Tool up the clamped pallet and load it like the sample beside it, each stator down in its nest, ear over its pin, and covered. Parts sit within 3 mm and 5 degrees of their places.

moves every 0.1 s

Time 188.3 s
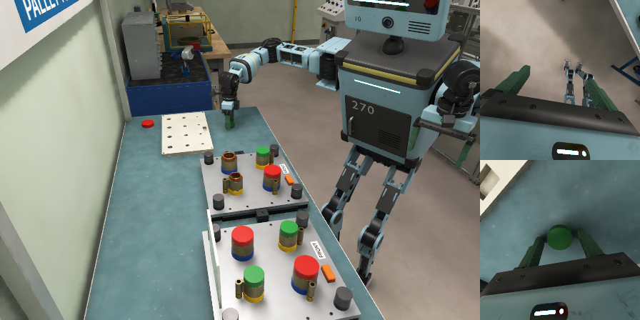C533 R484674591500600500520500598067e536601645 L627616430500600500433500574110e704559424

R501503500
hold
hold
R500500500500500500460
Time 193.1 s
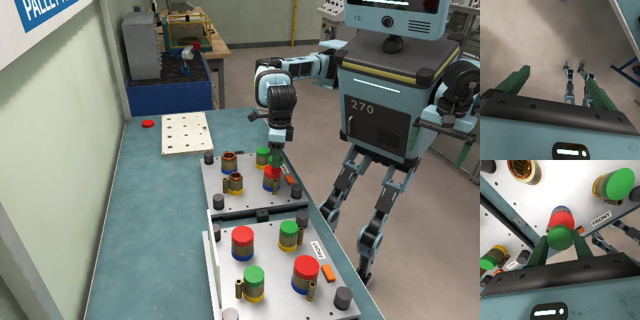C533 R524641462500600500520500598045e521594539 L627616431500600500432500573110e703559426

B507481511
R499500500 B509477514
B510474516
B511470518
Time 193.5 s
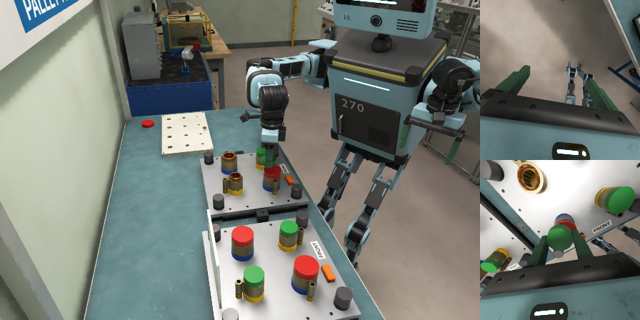C533 R518641462500600500516500599045e513594539 L622616435500600500429500570110e698559433

B512467519
B512466520
B513465521
B514464522
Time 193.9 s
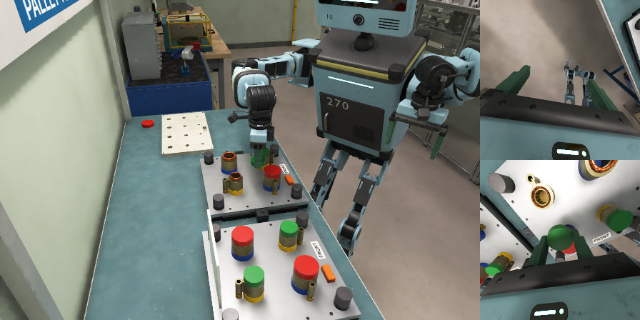C533 R511641462500600500510500599045e499594538 L615616440500600500425500567110e691559443

B514464522
B513464522
B513465521
B512467519
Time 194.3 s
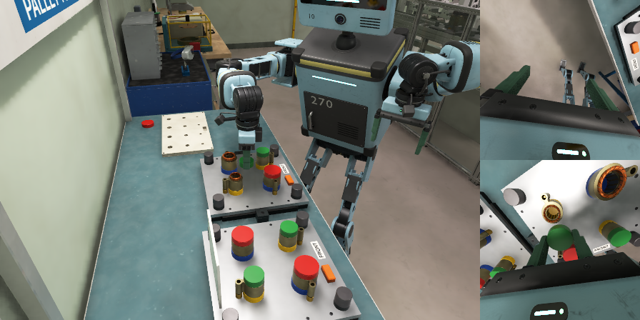C533 R501641460500600500504500600045e485594535 L607616446500600500421500561110e683559454

B511470518
B510474516
B508478514
B506482511
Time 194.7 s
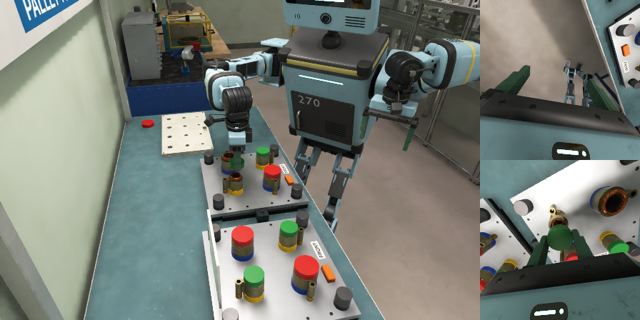C533 R493641459500600500498500600045e475594533 L600616450500600500418500557110e676559461

B505486509
B504490506
hold
hold
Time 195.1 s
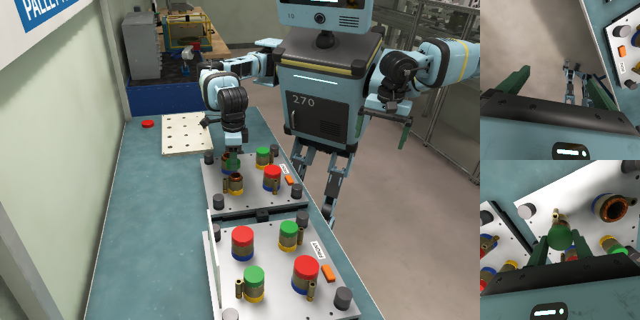C533 R491641458500600500496500600045e471594532 L597616452500600500417500555110e673559464

hold
hold
hold
hold
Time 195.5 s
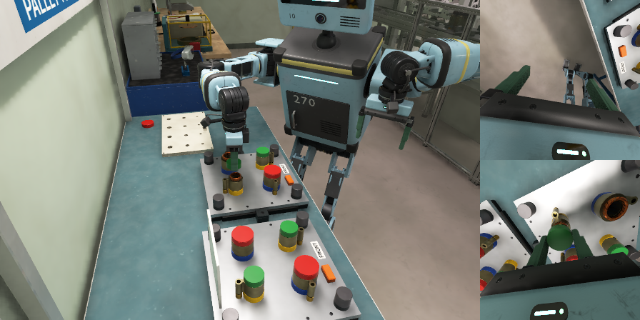C533 R491641458500600500496500600045e471594532 L598616452500600500417500555110e674559464

hold
hold
R501505501
R502511501
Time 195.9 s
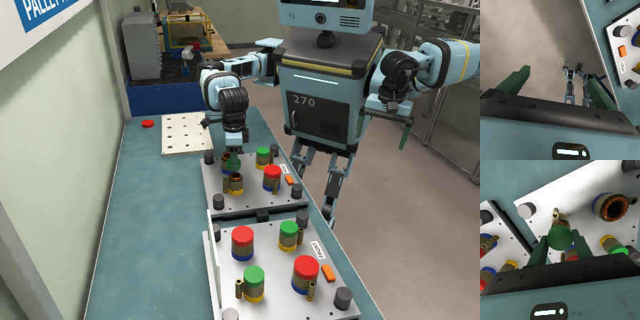C533 R491641458500600500496500600045e471595532 L598616452500600500417500555110e674559464

R501514501
R500512501
R500507500
hold
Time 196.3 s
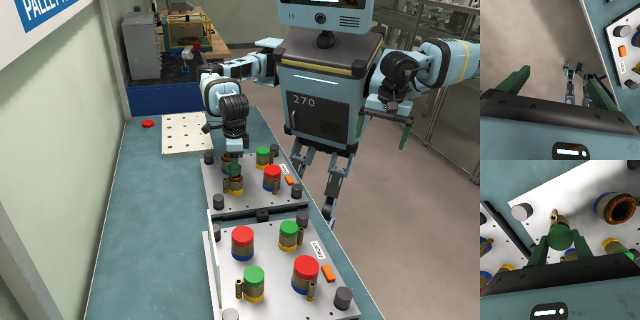C533 R492647458500600500496500600045e470597532 L598616452500600500417500555110e674559464

hold
hold
R501501500
R503502500
R504503500
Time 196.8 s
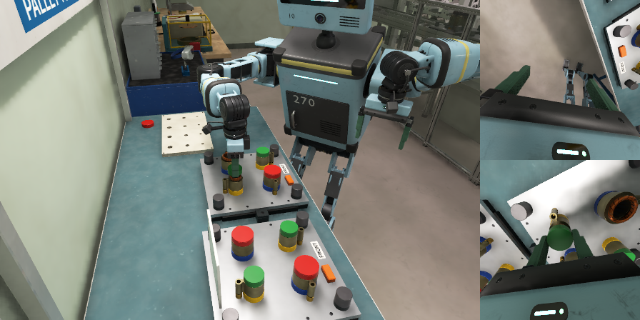C533 R492647458500600500496500600045e470597532 L598616452500600500417500555110e674559464

R502504499
R500505500
R500506500
R500506500
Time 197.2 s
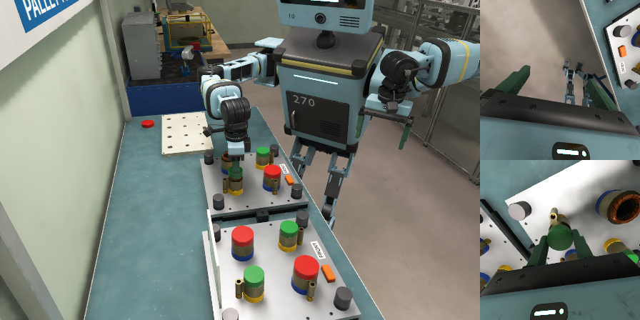C533 R493650458500600500496500600045e470598532 L598616452500600500417500555110e674559464

R500505500
R500505500
R500505500
R500505500
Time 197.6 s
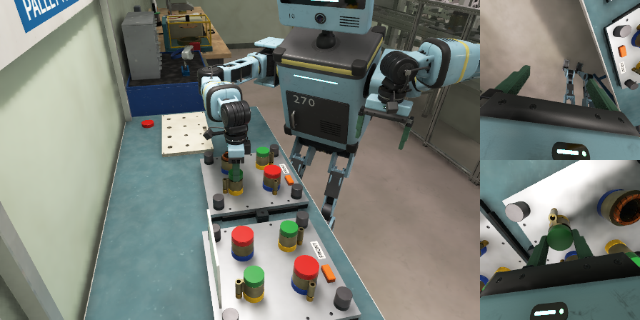C533 R493652458500600500496500600045e470600532 L598616452500600500417500555110e674559464

R500505500
R500504500
R500502500
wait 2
R500501500500500500531
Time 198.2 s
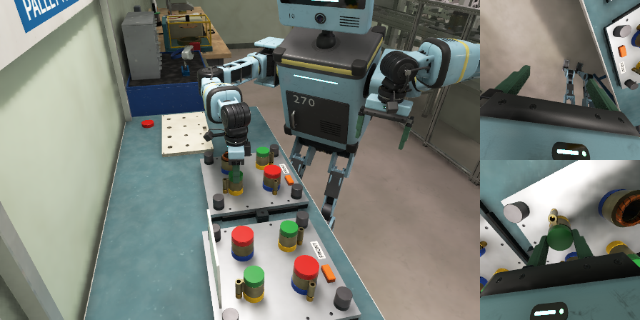C533 R493653458500600500496500600045e470600532 L598616452500600500417500555110e674559464

hold
hold
hold
hold
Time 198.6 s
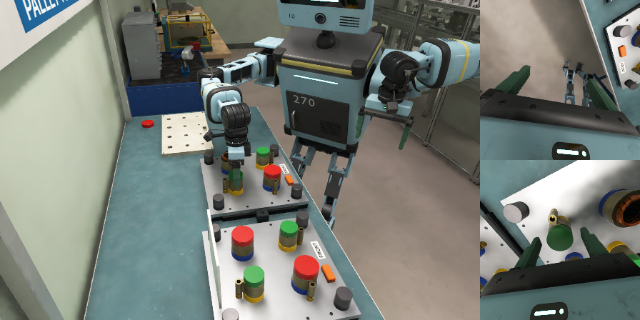C533 R493653458500600500496500600076e470601532 L598616452500600500417500555110e674559464

hold
R500497500
R500490500
R497484504
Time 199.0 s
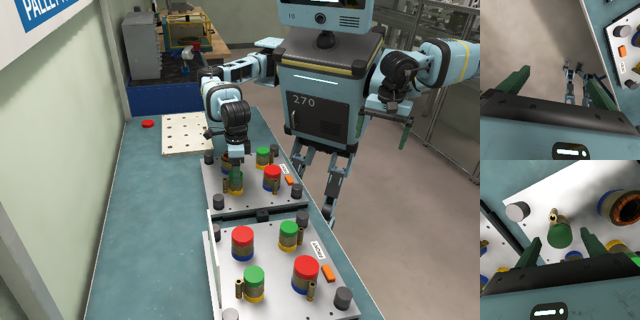C533 R493651458500600500496500600076e470600532 L598616452500600500417500555110e674559464

R489482514500501500500
R479484527500503500500
R470488539500504500500
R464493546500504500500
